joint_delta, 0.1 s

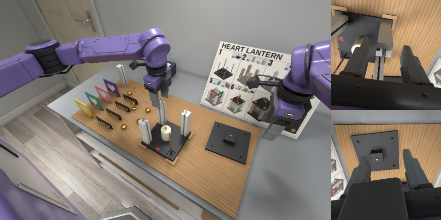R joints 113 53 62 83 74 99 -106, 567 -346 191, 0 0 -100, -98 -19 0, 55. L joints 84 17 98 82 45 116 115, 528 16 166, 1 0 -100, 100 -1 1, 51. Torso joints 780. Base. Camera 173 -265 580, 55 41 -73, 55 -83 -5

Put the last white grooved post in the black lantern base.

R500499500499500500500500 L545555486505539510342501 B500500500
